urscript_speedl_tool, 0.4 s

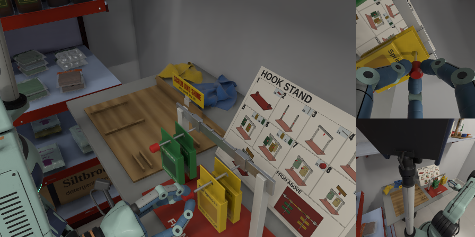R -10 449 387, 84 -6 54, 44 -50 -75, 13, tips 0 -14 148, 13 8 148, -12 6 148. Base. Camera 672, -2 58 82, 100 4 0

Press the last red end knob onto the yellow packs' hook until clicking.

speedl(in_tool([0.000, 0.001, 0.006, -0.01, -0.01, 0.01]), a=5)
rq_move(255)
set_thumb([0.000, 0.000, 0.000])
set_index([0.000, 0.000, 0.000])
set_middle([0.000, 0.000, 0.000])
set_base([0.000, 0.000, 0.000])
